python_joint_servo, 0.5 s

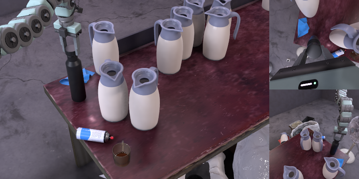R joints -71 19 20 10 20 -34 -171, 560 435 296, 0 0 -100, 53 -85 0, 57. Torso joints 465. Base. Camera 84 -887 1291, 39 63 -67, 84 -53 -2
arm.servo_j([-1.246, 0.337, 0.342, 0.174, 0.349, -0.600, -2.977])
arm.gripper.move(0.057)
torso.move(0.465)
base.move(0.000, 0.000, 0.000)

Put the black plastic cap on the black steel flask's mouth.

arm.servo_j([-1.244, 0.337, 0.336, 0.165, 0.344, -0.588, -2.982])
arm.gripper.move(0.047)
